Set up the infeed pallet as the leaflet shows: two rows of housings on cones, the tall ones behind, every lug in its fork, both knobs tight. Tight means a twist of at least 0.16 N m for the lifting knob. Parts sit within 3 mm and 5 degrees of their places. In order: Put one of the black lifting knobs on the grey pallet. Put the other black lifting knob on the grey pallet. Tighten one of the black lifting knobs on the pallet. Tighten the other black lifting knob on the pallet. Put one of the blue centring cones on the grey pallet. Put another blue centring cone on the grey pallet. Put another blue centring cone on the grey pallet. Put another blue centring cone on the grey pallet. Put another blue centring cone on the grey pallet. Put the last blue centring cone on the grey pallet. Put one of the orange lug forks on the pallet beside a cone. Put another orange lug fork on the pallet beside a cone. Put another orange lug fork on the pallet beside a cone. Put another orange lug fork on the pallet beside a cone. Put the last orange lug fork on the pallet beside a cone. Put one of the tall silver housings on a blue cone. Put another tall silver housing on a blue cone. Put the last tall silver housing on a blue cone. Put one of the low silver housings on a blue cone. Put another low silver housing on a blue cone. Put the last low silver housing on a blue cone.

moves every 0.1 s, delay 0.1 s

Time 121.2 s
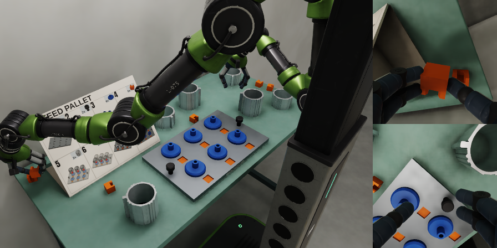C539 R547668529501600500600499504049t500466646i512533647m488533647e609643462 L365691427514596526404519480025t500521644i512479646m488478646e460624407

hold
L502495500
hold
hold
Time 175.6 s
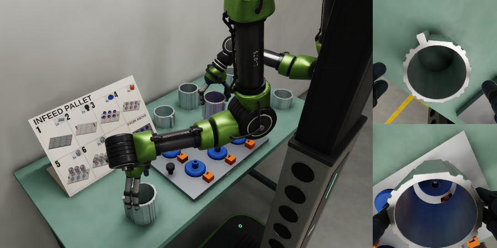C539 R526677513500600500594500534088t500448645i512553647m488553647e613618470 L461683399500600500519500598113t500566645i512435647m488436647e540618406

R501505500499500500500
R501513500498499499500
R501522500
R501527500
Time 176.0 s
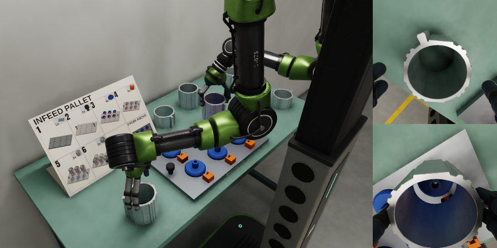C539 R526680513501600499594500534088t500448645i512553647m488553647e613618470 L461683399500600500519500598113t500566645i512435646m488436647e540618406

R501526499
R501521499
R501512499
hold
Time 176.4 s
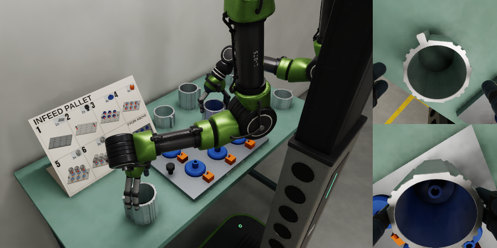C539 R526688513501600498594500534088t500448645i512553647m488553647e612618471 L461683399500600500519500598113t500566645i512435646m488436647e540618406

R501501500
hold
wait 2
Rt500513500i500489500m500489500
Rt500501500i500500501m500500501
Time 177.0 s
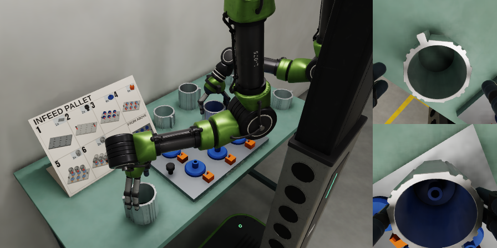C539 R526689513501600498594500534089t500447645i512554647m488554647e611618471 L461684399500600500519500598113t500566645i512435647m488436647e540618406

Rt500499500i500501500m500502500
R501498499t500498500i500503500m500503500
R501496499t500497500i500503500m500503500
R501493499t500491500i500508500m500507500
R501485500t500488500i500509500m500509500
R499476502500499500500t500491500
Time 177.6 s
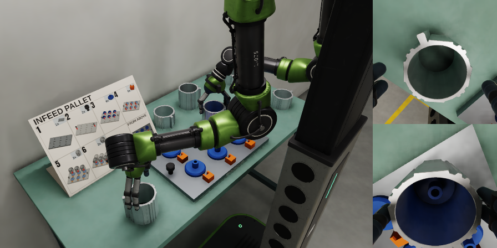C539 R526688513501600498594500534098t500443645i512558647m488558647e611618471 L461683399500600500519500598113t500566645i512435646m488436647e540618406

R493469513500494501500
R485468527500487501500
R474475544501480501500
R466486557501474500500
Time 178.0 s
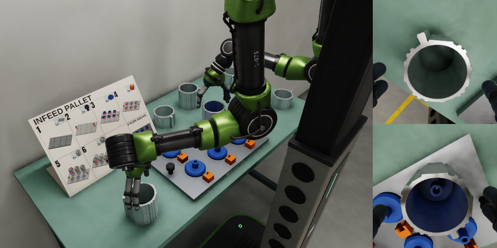C539 R524680516500600498592500539114t500434645i512565647m488565647e609619472 L461683399500600500519500598113t500566645i512435646m488436647e540618406

R462496565501471500500
R460502567500471500500
R462506565500472500500
R464509561500473501500
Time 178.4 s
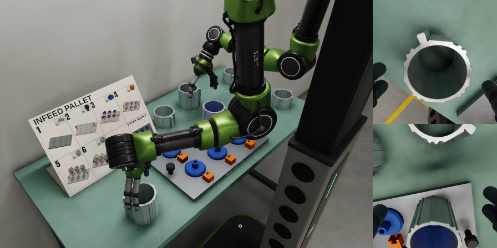C539 R513678535500600499577500564114t500434645i512565647m488565647e589620488 L461684399500600500519500598113t500566645i512435646m488436647e540618406

R470510552501477501500
R476510542501481501500
R484509529501486500500
R490506519501491500500
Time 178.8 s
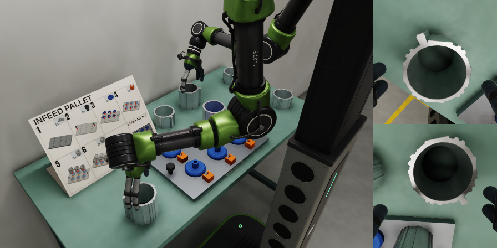C539 R502681553500600500557500582114t500434645i512565647m488565647e572614506 L461683400500600500519500598113t500566645i512435646m488436647e540618406

R495504510
hold
R500500501500499500500
hold
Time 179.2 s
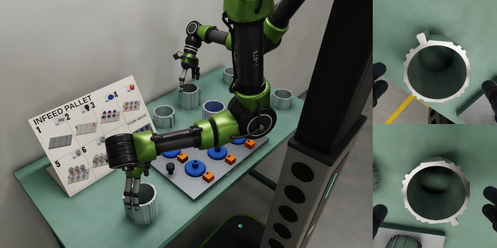C539 R499683558500600500550500586114t500434645i512565647m488565647e567610512 L461683399500600500519500598113t500566645i512435647m488436647e540618406

hold
hold
R500506500
R500513500
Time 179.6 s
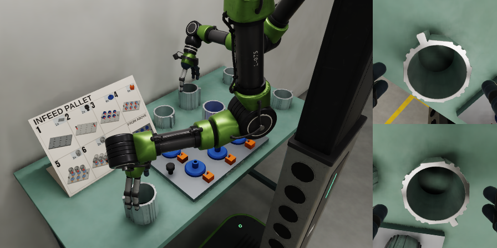C539 R499683558500600500550500587114t500434645i512565647m488565647e567610512 L461683399500600500519500598113t500566645i512435646m488436647e540618406

R500522500
R500526500
R501526500
R501521499
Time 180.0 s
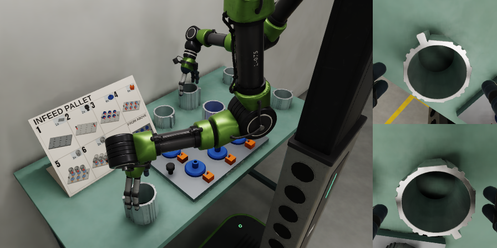C539 R499690558500600500550500587114t500434645i512565647m488565647e565609513 L461683399500600500519500598113t500566645i512435647m488436647e540618406

hold
R501506499
hold
hold
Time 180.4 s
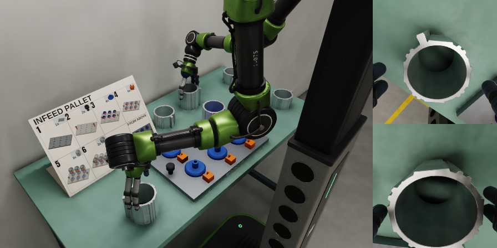C539 R499694558500600500550500587114t500434645i512565647m488565647e564608515 L461683399500600500519500598113t500566645i512435647m488436647e540618406

hold
R501500500t500505501i500497500m500497500
Rt500513501i500489500m500489500
Rt500512500i500489500
Rt500510500i500489500m500489500
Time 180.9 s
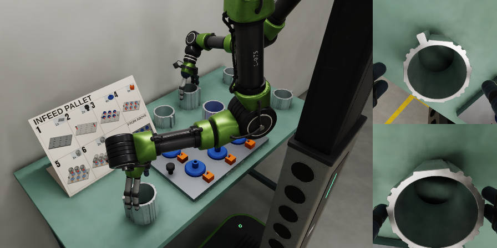C539 R499694558500600500550500587105t500439646i512561647m488561647e564608515 L461683399500600500519500598113t500566645i512435646m488436647e540618406

R501500499t500510500i500489500m500489500
R500499499t500503500i500498500m500498500
R500495499t500513500i500491501m500491501
R500490499t500523499i500483501m500484501
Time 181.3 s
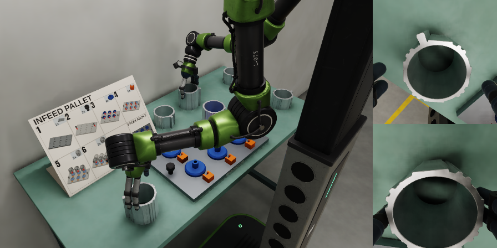C539 R499695558500600500550500587090t500446646i512554647m488554647e564608515 L461683399500600500519500598113t500566645i512435647m488436647e540618406

R500479497500502501500t500525498i500480500m500480500
R498467494500505501500t500526497i500478499m500478499
R494456482500510500500t500526498
R488450468500514500500
